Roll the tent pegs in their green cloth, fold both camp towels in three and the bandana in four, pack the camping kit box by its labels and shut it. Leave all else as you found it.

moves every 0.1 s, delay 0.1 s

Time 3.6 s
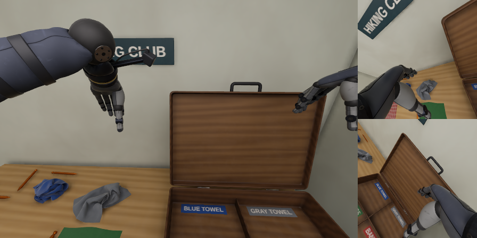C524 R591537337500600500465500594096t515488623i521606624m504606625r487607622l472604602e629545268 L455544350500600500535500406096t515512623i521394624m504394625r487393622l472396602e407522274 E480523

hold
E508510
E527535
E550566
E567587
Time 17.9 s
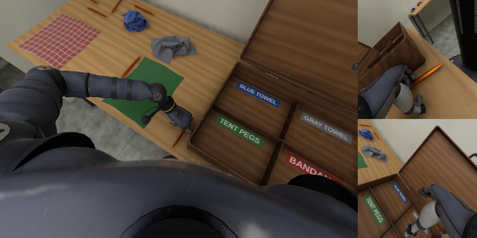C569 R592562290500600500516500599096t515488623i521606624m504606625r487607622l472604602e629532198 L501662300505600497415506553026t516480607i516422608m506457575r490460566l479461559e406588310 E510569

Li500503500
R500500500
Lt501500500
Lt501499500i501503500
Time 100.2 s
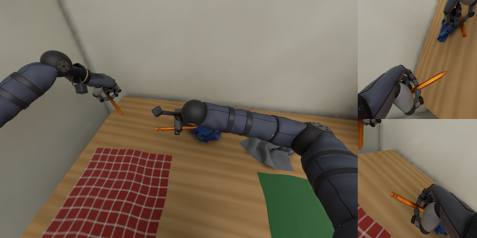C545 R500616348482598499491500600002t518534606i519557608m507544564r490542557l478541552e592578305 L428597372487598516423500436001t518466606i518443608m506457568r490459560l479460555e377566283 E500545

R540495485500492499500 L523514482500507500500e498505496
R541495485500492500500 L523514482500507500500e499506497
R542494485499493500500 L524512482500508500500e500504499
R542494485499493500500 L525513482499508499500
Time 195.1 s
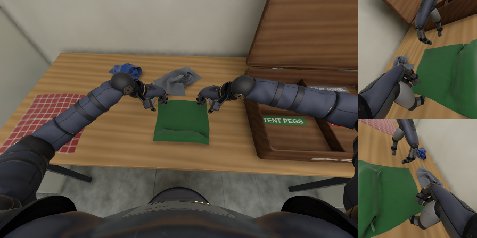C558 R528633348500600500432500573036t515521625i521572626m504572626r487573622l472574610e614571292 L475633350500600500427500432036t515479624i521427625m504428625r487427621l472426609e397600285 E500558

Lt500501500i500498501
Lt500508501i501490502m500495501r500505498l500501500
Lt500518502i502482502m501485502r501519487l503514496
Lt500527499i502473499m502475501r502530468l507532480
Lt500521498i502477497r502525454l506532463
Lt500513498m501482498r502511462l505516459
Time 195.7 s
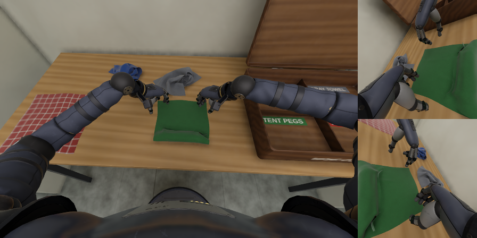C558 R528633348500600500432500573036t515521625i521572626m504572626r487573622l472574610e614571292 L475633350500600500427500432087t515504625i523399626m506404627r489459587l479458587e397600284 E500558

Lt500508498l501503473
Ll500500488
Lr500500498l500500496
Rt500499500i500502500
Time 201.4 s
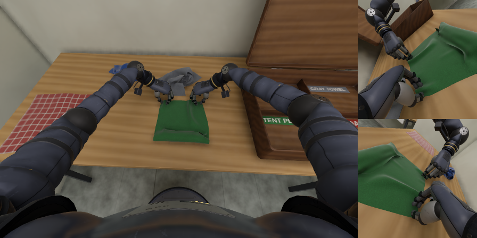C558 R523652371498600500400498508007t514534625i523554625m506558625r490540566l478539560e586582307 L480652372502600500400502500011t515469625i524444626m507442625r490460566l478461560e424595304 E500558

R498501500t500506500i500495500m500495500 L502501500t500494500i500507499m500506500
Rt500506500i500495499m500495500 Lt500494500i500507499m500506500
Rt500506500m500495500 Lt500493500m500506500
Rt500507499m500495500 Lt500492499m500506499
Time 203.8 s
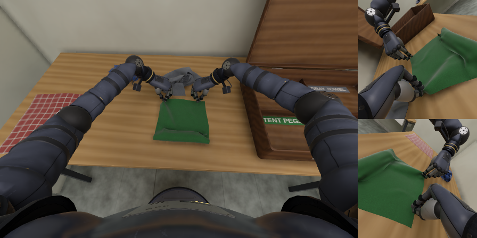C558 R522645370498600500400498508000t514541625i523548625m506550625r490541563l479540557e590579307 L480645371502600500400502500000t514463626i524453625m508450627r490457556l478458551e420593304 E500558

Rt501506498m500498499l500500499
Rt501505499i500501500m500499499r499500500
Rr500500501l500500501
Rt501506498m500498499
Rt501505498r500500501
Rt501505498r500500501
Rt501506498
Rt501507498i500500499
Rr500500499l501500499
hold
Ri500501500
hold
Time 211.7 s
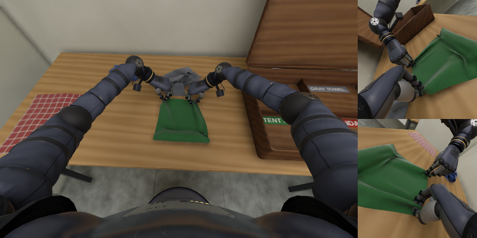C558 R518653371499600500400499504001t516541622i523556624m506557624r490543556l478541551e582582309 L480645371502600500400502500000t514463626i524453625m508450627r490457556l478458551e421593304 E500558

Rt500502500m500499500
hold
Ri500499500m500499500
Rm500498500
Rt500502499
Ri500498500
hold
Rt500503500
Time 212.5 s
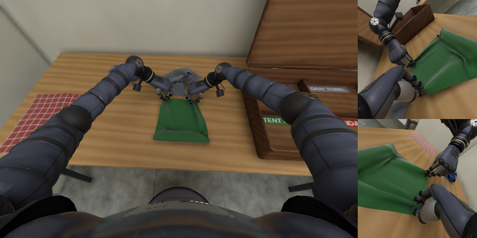C558 R518652371499600500400499504000t515541623i523555625m506556624r490543556l478541551e582582309 L480645371502600500400502500000t514463626i524453625m508450627r490457556l478458551e421593304 E500558

hold
Rt500503499m500498499
Rt500504499i499498500
hold
Rm500498500
R500499500i500498499
R500495500i500497499m500497500
R500492499t501505498
R501491499
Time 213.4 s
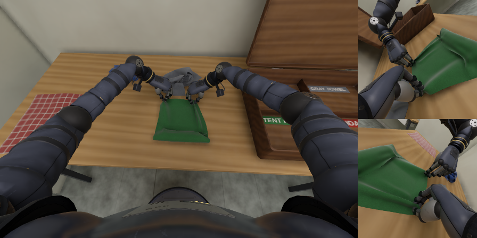C558 R518651371499600500400499504000t515541623i523555625m506555625r490543556l478541551e583582309 L480646371502600500400502500000t514463626i524453625m508450627r490457556l478458551e421593304 E500558

R500491499
R500491499
R500492499
R500492499
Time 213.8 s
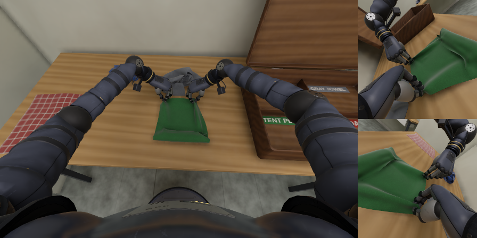C558 R518647371499600500400499504000t515541623i523555625m506554625r490543556l478541551e584580309 L480646371502600500400502500000t514463626i524453625m508450627r490457556l478458551e421593304 E500558

R501494499m500498499
R500497499
hold
hold
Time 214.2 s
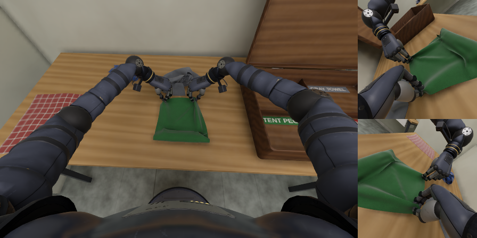C558 R518645370499600500400499504000t515541623i523555625m506554625r490543556l478541551e585579309 L480645371502600500400502500000t514463626i524453625m508450627r490457556l478458551e421593304 E500558

R500499500 L500498499
R500492496501500500500 L501492496501500500500
R500485492502500500500 L502486493502500500500
R501483491502500500500e515488497 L502483491502500500500
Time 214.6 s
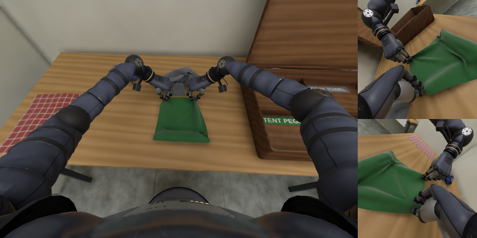C558 R518642369499600502400499504000t515541623i523555625m506554625r490543556l478541551e588578308 L481642369502600502400502500000t514463626i524453625m508450627r490457556l478458551e418593303 E500558

R501483491502500500500 L501483491502500499500
R501483491502500500500 L501483492502500499500
R500483491502500500500 L501484491502500500500
R500484488502500500500 L501485488502500500500
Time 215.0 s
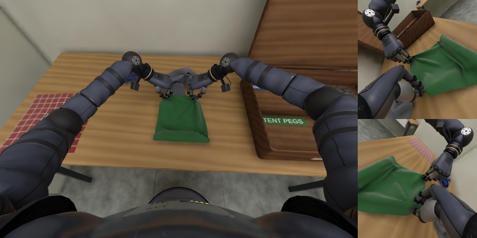C558 R518635365499600505400499504000t515541623i523555625m506554625r490543556l478541551e594573306 L481635366503600505400503500000t514463626i524453625m508450627r490457556l478458551e413593301 E500558

R500487485503500500500 L500486485503500500500
R499487484503500500500 L499487484503500500500
R499487484502499500500 L499487484502500500500
R499488484502499500500 L499488484502500500500
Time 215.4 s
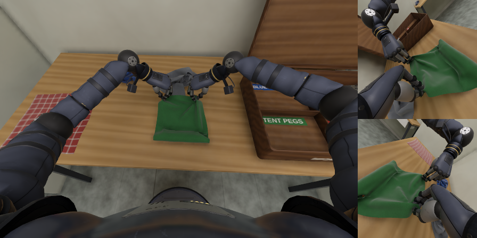C558 R518629359499600509400498503000t515541623i523555625m506554625r490543556l478541551e601570303 L481629359503600509400503500000t514463626i524453625m508450627r490457556l478458551e407593298 E500558

R499488484503500500500 L499488484503500499500
R499487484503500500500 L500487484503500499500
R500487483503500500500e512488494 L499487483502500500500
R500490481502500500500e512490493 L499490481502500500500
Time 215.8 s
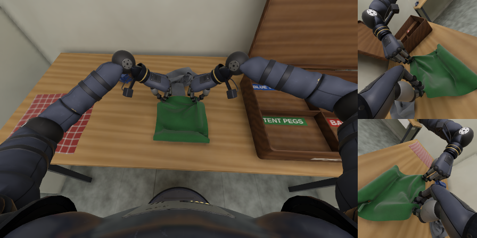C558 R518623351499599514400498503000t515541623i523555625m506554625r490543556l478541551e606567300 L481623352503599514400503500000t514463626i524453625m508450627r490457556l478458551e401593295 E500558

R499493480502500500500 L499494480502500500500
R498494479502500500500 L499495479502500500500
R499495478502500500500 L499494478502501500500
R499495478502500500500 L499494478502501500500
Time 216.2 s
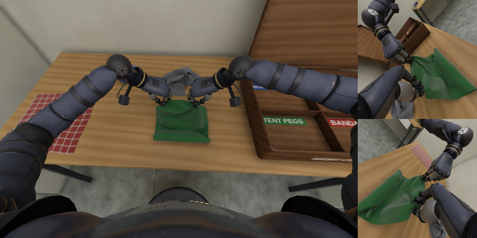C558 R518621342499598518400498503000t515541623i523555625m506554625r490543556l478541551e611565297 L481621343503598517400503501000t515463626i524453625m508450627r490457556l478458551e396593290 E500558

R499495478502500500500 L499494479502500500500
R499494478502500500500 L499495479502500500500
R499495479502500500500 L499495478502500500500
R499499479 L500498479
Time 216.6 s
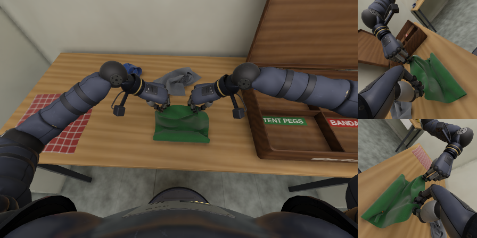C558 R517618333499598521400498504000t515541623i523555625m506554625r490543556l478541551e614564293 L480618334503598521400503501000t515463626i524453625m508450627r490457556l478458551e391593286 E500558

R499503479501500500500 L499503480501500500500
R499504480502500500500 L499505480501500500500
R500504480e505500494 L499504480502500500500
R499504480501500499500 L500504480
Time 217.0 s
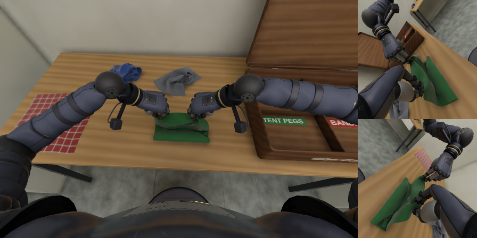C558 R517620324499597523400498504000t515541623i523555625m506554625r490543556l478541551e617564290 L480620325503597523400503501000t515463626i524453625m508450627r490457556l478458551e388594281 E500558

R499504480502500499500 L499504479501500499500
R499504480502500500500 L499504480502500499500
R499504481 L499504481
R500502489 L500503488
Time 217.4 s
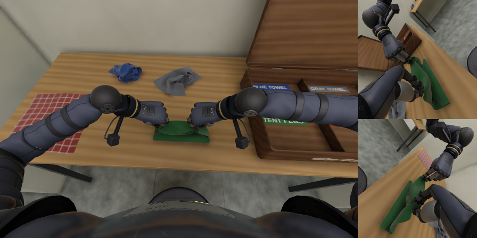C558 R517621316499597526400498504000t515541623i523555625m506554625r490543556l478541551e619566288 L480621316504597526400504501000t515463626i524453625m508450627r490457556l478458551e384595275 E500558

R500501497
hold
hold
hold
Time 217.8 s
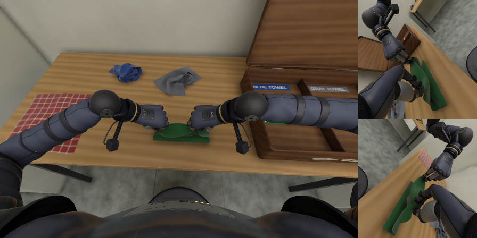C558 R517621315499597525400498504000t515541623i523555625m506554625r490543556l478541551e619567287 L480622315504597525400504501000t515463626i524453625m508450627r490457556l478458551e384595274 E500558

R500500499
R500502497502500500500 L500501498501500500500
R501505493503500500500 L499504494503500500500
R501506490504500500500 L499507491504500500500
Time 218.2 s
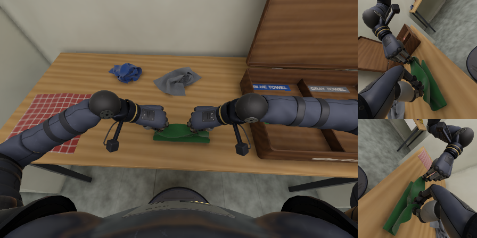C558 R517622313499596528400498503000t515541623i523555625m506554625r490543556l478541551e619568286 L480622314504596527400504501000t515463626i524453625m508450627r490457556l478458551e383595273 E500558

R500507489504500500500 L499507489504500500500
R500507490504500499500 L499507489504500500500
R501507490504500499500 L499507491505500500500
R501507490504500500500 L499507491505500500500
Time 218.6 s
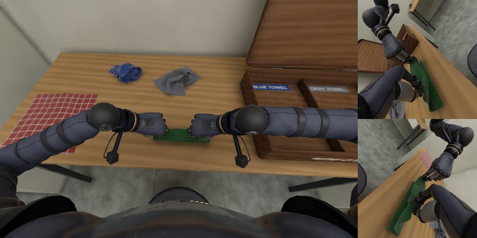C558 R517625309500594534400499503000t515541623i523555625m506554625r490543556l478541551e620571284 L479625310504594534400504501000t515463626i524453625m508450627r490457556l478458551e381596268 E500558

R501507489504500500500 L499507490504500500500
R500507489504500500500 L499507490504500500500
R500507490504500500500 L499507490504500500500
R500508491504500500500 L499507491503500500500
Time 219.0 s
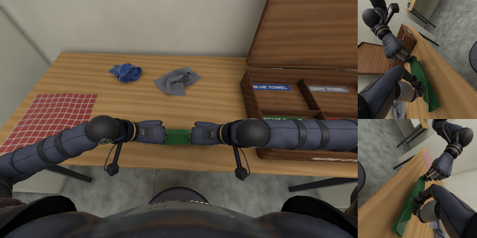C558 R517628305500592539400498503000t515541623i523555625m506554625r490543556l478541551e620575281 L479628306504592540400504501000t515463626i524453625m508450627r490457556l478458551e380597263 E500558

R500508492504500500500 L500508492503500500500
R500509492503500500500 L500509492503500500500
R500509492502500499500 L500509492503500500500
R500509493503500499500 L499509493503500500500
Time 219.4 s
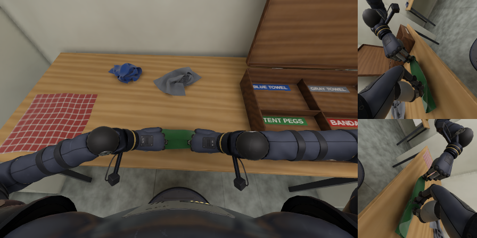C558 R517632302500590544400499503000t515541623i523555625m506554625r490543556l478541551e620579278 L479632303504590544400504502000t515463626i524453625m508450627r490457556l478458551e379598258 E500558

R500509493503500500500 L499510493503500500500
R500509492503500500500 L500510493503500500500
R500509492 L500509493503500500500
R500509493502499500500 L499509493502500500500
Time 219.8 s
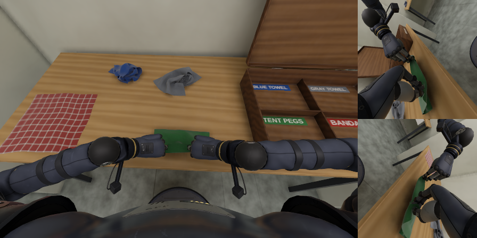C558 R517636298501588547400499503000t515541623i523555625m506554625r490543556l478541551e620583275 L479636300504588548400503502000t515463626i524453625m508450627r490457556l478458551e378599253 E500558

R499510493503499500500 L499509493502500499500
R500508495503500500500 L500507494502500500500
R500503497
hold
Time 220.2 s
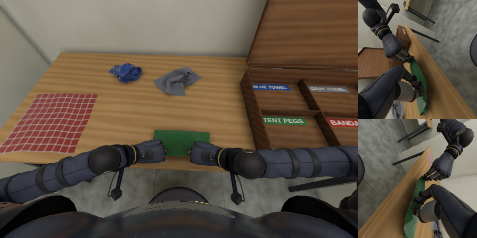C558 R517639297500586550400499503000t515541623i523555625m506554625r490543556l478541551e620586273 L479639298504587550400504502000t515463626i524453625m508450627r490457556l478458551e378600250 E500558

hold
hold
R500500500
R500501500 L500501500
R501506501497500500500 L500506501498500500500
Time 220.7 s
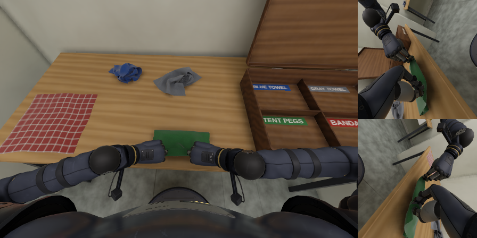C558 R517639297500587550400499503000t515541623i523555625m506554625r490543556l478541551e620586273 L479639298504587550400504502000t515463626i524453625m508450627r490457556l478458551e378600250 E500558

R501510502495500500500e499496505 L499510501495500500500
R501512502494500500500e499496506 L499512502494500500500
R501513502494500500500 L499513503494500500500
R501513502494500500500 L499513502494500500500
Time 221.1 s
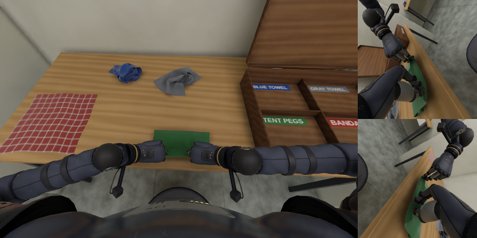C558 R517644297500590543400499503000t515541623i523555625m506554625r490543556l478541551e620585275 L478644298504590542400504502000t515463626i524453625m508450627r490457556l478458551e378600252 E500558

R501512501494500501500 L499511502494500500500
R500507501496500501500 L499507501
hold
hold
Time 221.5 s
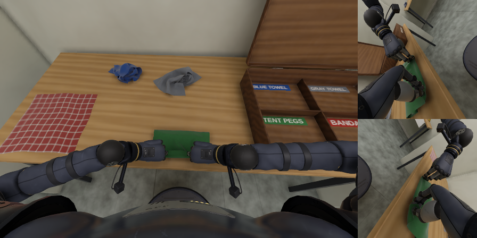C558 R517648297499593537400498503000t515542623i523555625m506555625r490543556l478541551e619585275 L478648299504593538400504501000t515463626i524453625m508450627r490457556l478458551e379600253 E500558

hold
hold
R501500500 L500500500
hold
R501500500
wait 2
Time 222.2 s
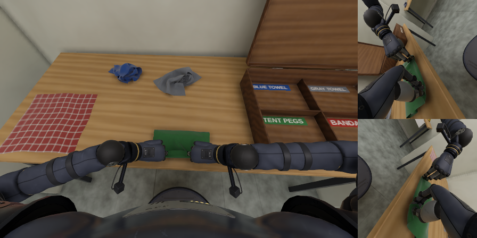C558 R518648297499593537400498503000t515542623i523555625m506555625r490543556l478541551e620585275 L478648299504593538400504501000t515463626i524453625m508450627r490457556l478458551e379600253 E500558

hold
R502499499t500503499i500499499m500499499 L498500499t501488496i499503499m498505497r500500501
R504499498t500495501i500505500m500505500r500498504l500499501 L497500498t501498498i500493501m499495499r500501504l501502502
R504499497t500486501i500512500m500511500r500496506l501498506 L496499498t501509499i501484502m499484500r500502508l501502506
R504499497t500483502i500513501m500512501r500499505l501498507 L496499498t501514499i500483500m500482499r500501505l500501505
R504499497m500509501r500500503 L496499497t500513500i500484499l500501503
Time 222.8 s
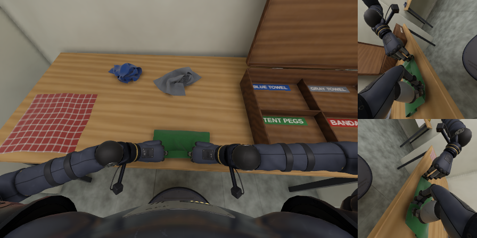C558 R519647297499593537400498503015t515533624i524563625m506563625r490540561l478539555e621583274 L477648298504593538400504501010t515466624i525443627m506439626r490459562l479461555e377599252 E500558

R504500497m500504500r500500502l500500503 L496499497i499490499m500495499r500500502l500500502
R503499497t500498500r500500502 L496499498
R504498498r500500502 L496499498499500500500l500500502
R506495498497500500500r500500502 L494496498496500500500r500500502
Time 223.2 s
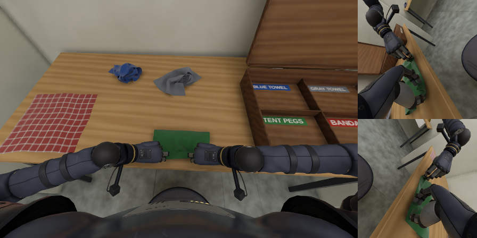C558 R521647295499593537400498503030t515524625i524569626m506569625r490540564l478539559e623582272 L475647297504593537400504501030t515476624i524430626m506431625r490459564l478461558e376597251 E500558

R508492498493500500500r500500502 L492492499494500501500
R508490498492500500500 L491490499492500501500r500501501l501500501
R508489499492501500500 L491489500492499500500
R507488502492506501500 L493488502492495499500
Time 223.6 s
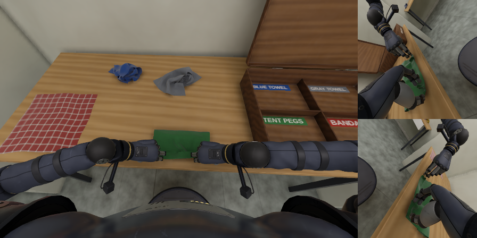C558 R524644294499596529400498503030t515524625i524569626m506569625r490540566l478539559e625576272 L471644296503596528400503501030t515476624i524430626m506431625r490460566l479461559e373591254 E500558

R508488505493511502500 L494488505493490499500
R508489506493513502500 L494488507493487500500
R508489506493514501500 L494489507493487500500
R507488506493514501500 L494489507493487499500
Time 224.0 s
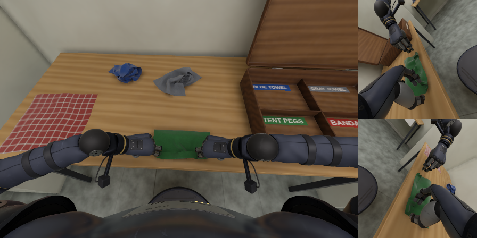C558 R528639296501598518402497520030t515524625i524569626m506569625r490540566l478539559e628572270 L468639298501598518401504485030t515476624i524430626m506431625r490460566l479461559e372590255 E500558

R508488506494514502500 L493489507493487499500
R508489507494514502500 L493488507493488499500
R508489507493513501500 L494488507493488500500
R508489506493513501500 L494488507493487500500
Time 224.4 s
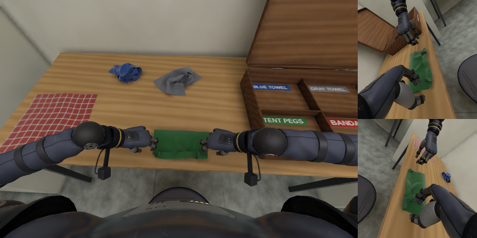C558 R531634298501600507408498540030t515524625i524569626m506569625r490540566l478539559e630569267 L465634301500600507406503466030t515476624i524430626m506431625r490460566l479461559e371588256 E500558

R507490506494513501500 L494490507494488499500
R504493503496508501500 L496494504497493500500
L499498501499497500500
hold
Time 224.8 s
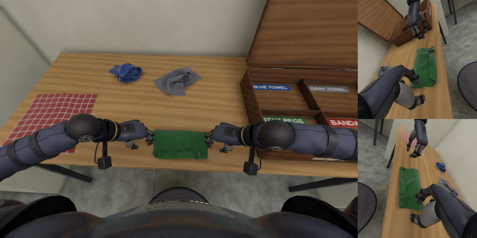C558 R533630300500600500415500553030t515524625i524569626m506569625r490540566l478539559e630567266 L463630302500600500412500453030t515476624i524430626m506431625r490460566l479461559e371587256 E500558

L500500500
R500500501
Lt500503501i500495501m500498501r500500501
R500500500 Lt500514502i500484502m500488502r499501514l500501504
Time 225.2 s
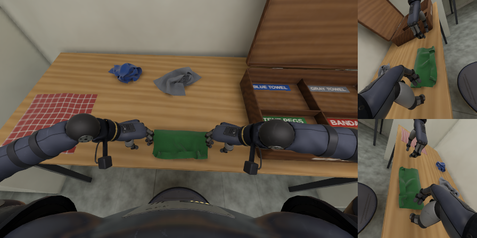C558 R533630300500600500415500553030t515524625i524569626m506569625r490540566l478539559e630567266 L464630302500600500412500453032t515477625i524429626m506431625r490460566l479461560e371587256 E500558

Lt500526501i498472501m499475502r498489539l500500525
Lt500530498i497472498m498469500r495455553l497477546
Lt500522496i498482496m498476498r498433537l492442538
Lt500511497r500452514l492438514
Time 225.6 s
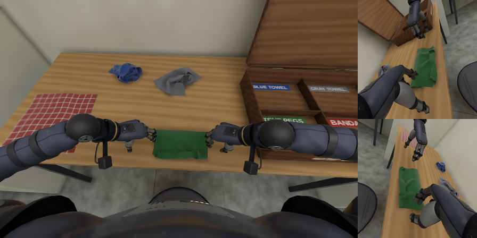C558 R533630300500600500415500553030t515524625i524569626m506569625r490540566l478539559e630567266 L463630302500600500412500453095t515508624i521399626m505398627r486419623l476437607e371587256 E500558

Lr501477500l496461496
Lr500491499l500485495
Ri500501500
Rt500496501i500506501m500502501r500499501 Lr500497499l500498499
